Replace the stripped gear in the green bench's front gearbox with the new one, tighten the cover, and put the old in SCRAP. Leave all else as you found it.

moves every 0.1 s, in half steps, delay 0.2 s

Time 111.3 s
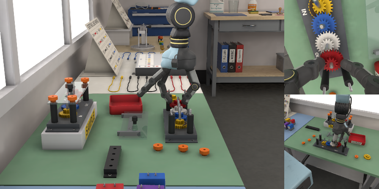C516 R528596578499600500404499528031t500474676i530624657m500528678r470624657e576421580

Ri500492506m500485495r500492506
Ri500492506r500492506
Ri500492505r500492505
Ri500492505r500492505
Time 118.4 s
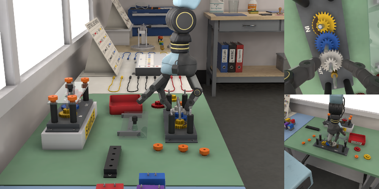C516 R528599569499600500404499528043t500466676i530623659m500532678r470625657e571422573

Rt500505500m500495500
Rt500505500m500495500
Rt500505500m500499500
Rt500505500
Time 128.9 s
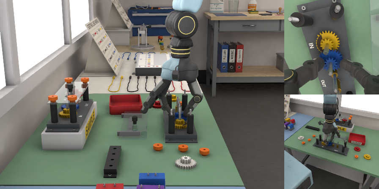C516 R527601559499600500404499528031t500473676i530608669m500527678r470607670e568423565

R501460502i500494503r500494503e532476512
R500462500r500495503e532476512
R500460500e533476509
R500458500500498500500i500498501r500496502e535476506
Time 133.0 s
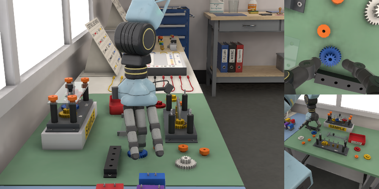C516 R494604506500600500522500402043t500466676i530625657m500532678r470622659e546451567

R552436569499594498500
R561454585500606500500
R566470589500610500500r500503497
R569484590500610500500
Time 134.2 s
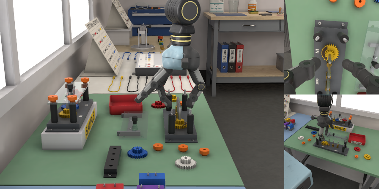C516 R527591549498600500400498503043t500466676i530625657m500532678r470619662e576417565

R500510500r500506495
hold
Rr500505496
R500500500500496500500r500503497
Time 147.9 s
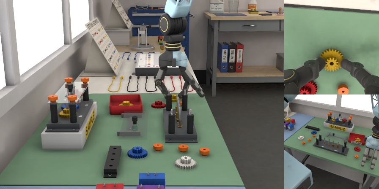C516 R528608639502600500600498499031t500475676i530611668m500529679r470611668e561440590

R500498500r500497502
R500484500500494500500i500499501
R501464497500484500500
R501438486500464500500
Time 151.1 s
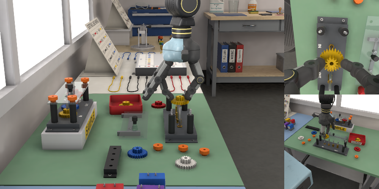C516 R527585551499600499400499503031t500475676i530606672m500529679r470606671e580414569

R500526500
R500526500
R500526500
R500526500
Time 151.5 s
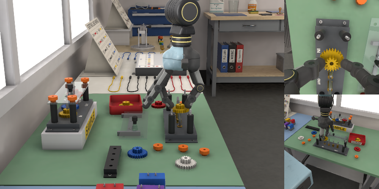C516 R527591549499600499400499503031t500475676i530606672m500529679r470606671e575418568

R500526500
R501526502
R501526502
R500526500
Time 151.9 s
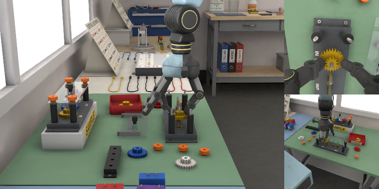C516 R527596549499600499400499503031t500475676i530606672m500529679r470606671e570421566

R502524499
R502514499
R500504500
hold
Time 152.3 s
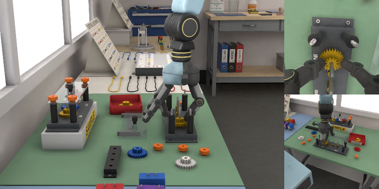C516 R527602549499600499400499503031t500475676i530606672m500529679r470606671e566425565

hold
Rt500508497i500503498m500485495r500501499
Rt500503498i500505496m500490497r500506495
Rt500495500i500514490m500498499r500510493
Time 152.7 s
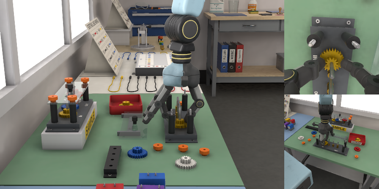C516 R527603549499600499400499503031t500475676i530606672m500529679r470606671e566425564

Rt500492500i500512491m500503499r500513490
Rt500491501i500511492m500504500r500513489
Rt500494500r500510492
Ri500505496
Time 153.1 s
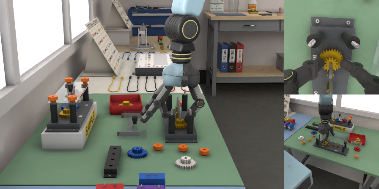C516 R527603549499600499400499503034t500472676i530613666m500528678r470615665e566425564

Rt500499500i500505496
Ri500505495
Ri500505495
Ri500505496
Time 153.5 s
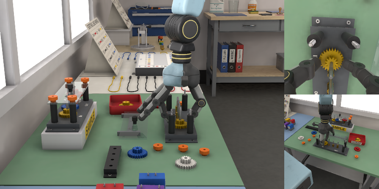C516 R527603549499600499400499503043t500466676i530620661m500532678r470625657e566425564

hold
hold
R500478500
R500454500
R497426499500494500500e556456526
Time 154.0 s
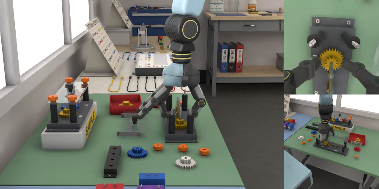C516 R527603549499600499400499503043t500466676i530625657m500532678r470625657e566425564

R492414491500484500500e563454531
R470426462500460500500
R449452433500432500500
R432478412501412497500
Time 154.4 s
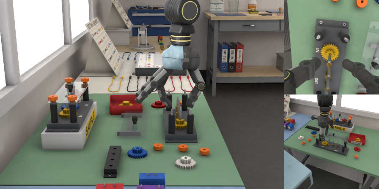C516 R527590549499600499400499498043t500466676i530625656m500532678r470625657e576417568

R428494408499400498500
R429506407500394500500
R430514408499392503500
R431524410498394501500e428580515
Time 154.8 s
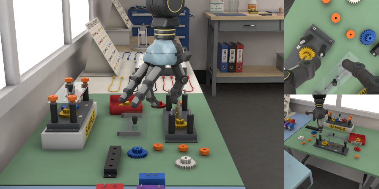C516 R513583530500600499424499435043t500466676i530625656m500532678r470625657e572421571

R434536415498398501500e424590512
R445554430498410501500
R460564445497426504500
R478560469497450504500
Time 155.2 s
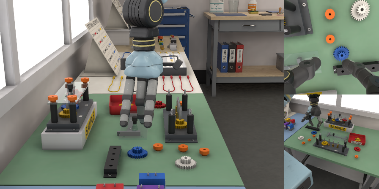C516 R499589512501600499489499401043t500466676i530625656m500532678r470625657e557437573

R490546487499470503500
R498526497499486503500
hold
hold
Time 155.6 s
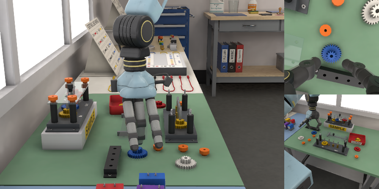C516 R494600506501600499523498403043t500466676i530625656m500532678r470625657e547451572

hold
R501512502500500500500
R501524502
R500532500
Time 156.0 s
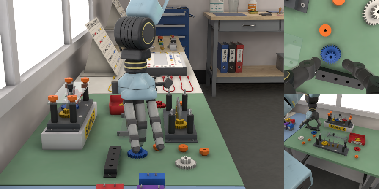C516 R494601506500600498523498403043t500466676i530625656m500532678r470625657e547451572

R500528500
R502522499
R501516502
R500510500
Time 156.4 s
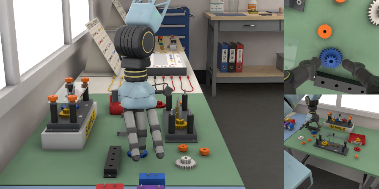C516 R494607506501600498523498403043t500466676i530625656m500532678r470625657e544455571

R500504500
hold
hold
Rt500504500m500496500
Rt500505500m500495500
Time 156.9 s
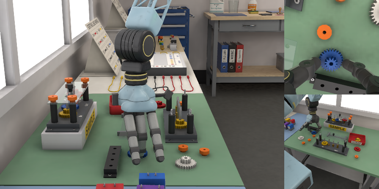C516 R494609506501600498523498403043t500466676i530625656m500532678r470625657e543456570

Rt500505500m500495500
Rt500505500m500499500
Rt500505500
Rt500505500
Rt500505500
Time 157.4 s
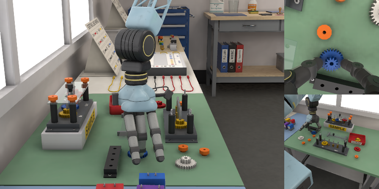C516 R494609506500600498523498403035t500470676i530625656m500529679r470625657e544456570

Rt500505500
Rt500505500
Rt500502499i500499501m500496499
Rt500504498i500496503m500490497r500498502
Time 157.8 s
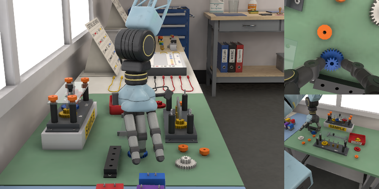C516 R494609506500600499523498403031t500476676i530625656m500530679r470625657e544456570

Rt500507497i500493506m500485496r500493506
Rt500508497i500493506m500484495r500492507
Ri500492506r500492507
Ri500492506r500492506
Ri500492506r500492506
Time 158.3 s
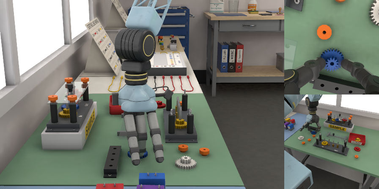C516 R494609506500600498523498403031t500476676i530619661m500530679r470620661e544456570

Ri500492505r500493505
R501492502500502500500i500492505r500494504e502500508
R501476502500506500500i500492505r500497502
R502452508500518500500i500492505r500498501
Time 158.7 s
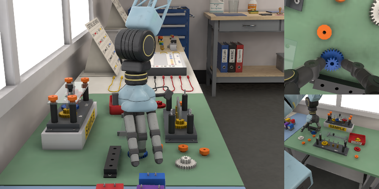C516 R494609506500600498523498403031t500476676i530611668m500530678r470612668e544456570

R507430517500534500500i500493504r500497501
R515420535500552500500
R526422559499566498500i500498500r500496502
R535434579499578498500i500499500r500493503
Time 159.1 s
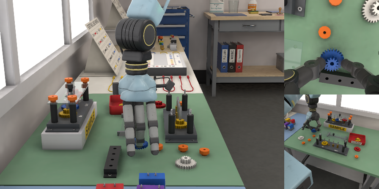C516 R495602507500600498514498401031t500476676i530601674m500530678r470607671e548449572

R541448594499586498500i500498501r500493504e571424520
R544464599501590497500i500497501r500494503e567434517
R546476603501592497500r500495502e561444511
R546486603499590498500
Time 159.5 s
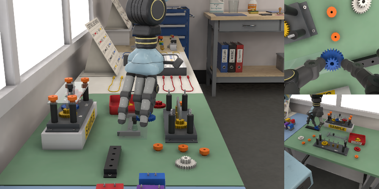C516 R502586523499600498458498409031t500476676i530598675m500530678r470599674e562432575

R547490604499586498500
R546496603501578497500
R542498596501566497500
R534500577502548499500
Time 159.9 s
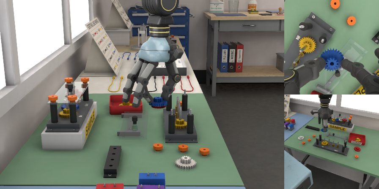C516 R511582544498600498411498454031t500476676i530595676m500530678r470594676e575421577

R525500557502532499500
R517500534502518499500
hold
hold
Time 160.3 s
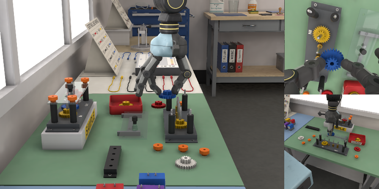C516 R518582560498600499401498488031t500476676i530595676m500530678r470594676e581416579

hold
hold
R519502494
R536506487
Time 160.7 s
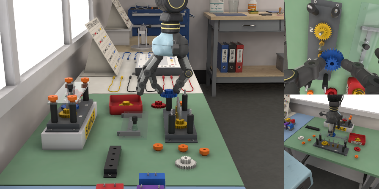C516 R520582562499600500400499494031t500476676i530595676m500530678r470594676e582416579

R543516483
R533526486
R520532491
R508530498
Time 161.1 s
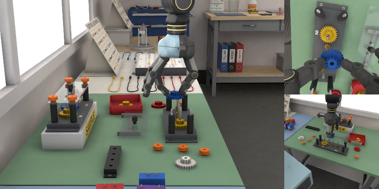C516 R525584560498600500400498493031t500476676i530595676m500530678r470594676e582415576

R502528499
R500526500
R500526500
R500526500
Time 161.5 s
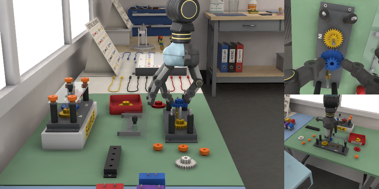C516 R528589559499600500400499493031t500476676i530595676m500530678r470594676e578417575

R500528500
R500526500
R500526500
R500524500
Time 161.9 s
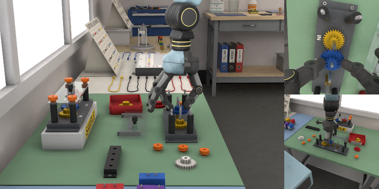C516 R528595559499600500400499493031t500476676i530595676m500530678r470594676e573421574

R500514500
hold
hold
R502500499
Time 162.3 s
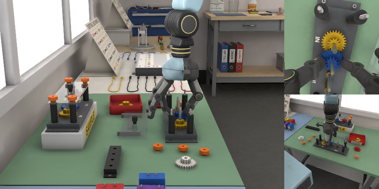C516 R528601559499600500400499493031t500476676i530595676m500530678r470594676e569424572

hold
Rt500506498i500504498m500487496r500505498
Rt500499499i500517491m500494498r500518491
Rt500492500i500521487m500500499r500519489
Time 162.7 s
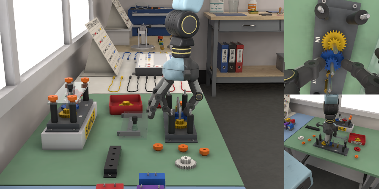C516 R528601559499600500400499493031t500476676i530595676m500530678r470594676e569424572

Rt500491500i500521486m500503500r500519488
Rt500491500i500516488r500514490
Rt500496500r500511491
Rm500501500
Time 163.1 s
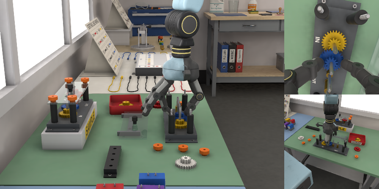C516 R528600559499600500400499493034t500472676i530612667m500529678r470611668e569424572

hold
hold
R500480500e518488515
R499456498e536472519
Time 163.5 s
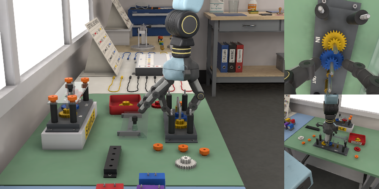C516 R528600559499600500400499493042t500466676i530624657m500532678r470624658e569424572

R500430491
R499420473498502501500
R497438437
R497466405500504500500
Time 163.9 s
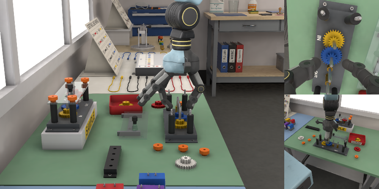C516 R528592558498600500400498493042t500466676i530624657m500532678r470624657e576419574

R495488384501504497500
R495496381501504497500
R497500385499504498500
R497502385498504501500
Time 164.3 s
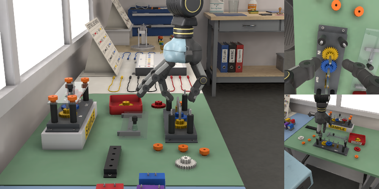C516 R527584544498600500400498495042t500466676i530624657m500532678r470624657e580413564

R496506383498504501500e479512434
R496510383500504500500e476518433
R497522387500504500500
R497534392
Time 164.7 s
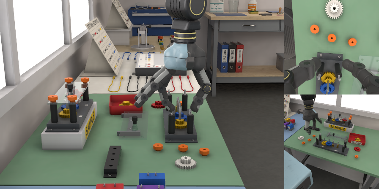C516 R526584517498600500400498499042t500466676i530624657m500532678r470624657e576415549

R498550410498502501500
R499562432498502501500
R499560462
R499546482498502501500
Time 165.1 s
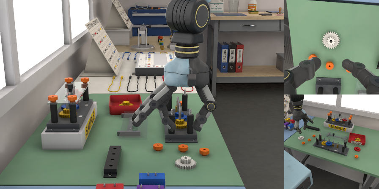C516 R526591495499600500400499501042t500466676i530624657m500532678r470624657e569421533

R501524497
hold
hold
hold
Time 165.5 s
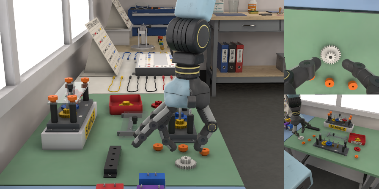C516 R525601489499600500400499503042t500466676i530624657m500532678r470624657e563428526

R501512502
R501526502
R500532500
R500528500
